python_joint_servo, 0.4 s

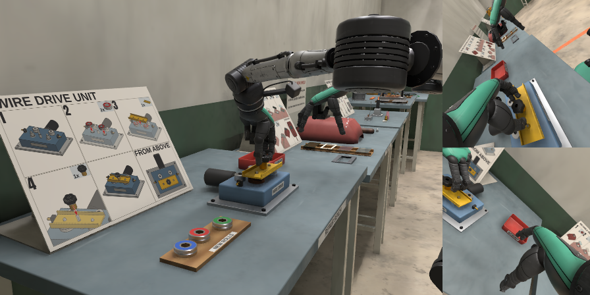R joints 91 45 -77 119 -123 81 -119, 492 -65 137, 0 0 -100, 98 22 0, 96, tips 15 -12 123, 24 105 124, 6 106 125, -10 40 67, -21 39 60. L joints 112 60 -108 92 126 -60 -55, 523 215 103, 0 1 -100, -24 97 1, 45, tips 15 -16 124, 24 -77 126, 6 -76 125, -10 -40 66, -21 -39 59. Torso joints 232. Base. Camera 57 1016 319, 58 -79 -20, -80 -59 0
right.servo_j([1.586, 0.780, -1.343, 2.084, -2.142, 1.416, -2.073])
right.gripper.move(0.096)
right.move_thumb(0.015, -0.012, 0.123)
right.move_index(0.024, 0.105, 0.124)
right.move_middle(0.006, 0.106, 0.125)
right.move_ring(-0.010, 0.040, 0.067)
right.move_little(-0.021, 0.039, 0.060)
left.servo_j([1.946, 1.049, -1.883, 1.609, 2.198, -1.041, -0.965])
left.gripper.move(0.045)
left.move_thumb(0.015, -0.016, 0.124)
left.move_index(0.024, -0.077, 0.126)
left.move_middle(0.006, -0.076, 0.125)
left.move_ring(-0.010, -0.040, 0.066)
left.move_little(-0.021, -0.039, 0.059)
torso.move(0.232)
base.move(0.000, 0.000, 0.000)

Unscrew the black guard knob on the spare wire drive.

right.servo_j([1.585, 0.781, -1.343, 2.087, -2.143, 1.416, -2.071])
right.move_index(0.023, 0.106, 0.124)
right.move_ring(-0.010, 0.040, 0.066)
left.servo_j([1.844, 0.720, -1.808, 1.155, 2.344, -1.641, -1.828])
left.move_index(0.024, -0.076, 0.126)
left.move_ring(-0.010, -0.040, 0.065)
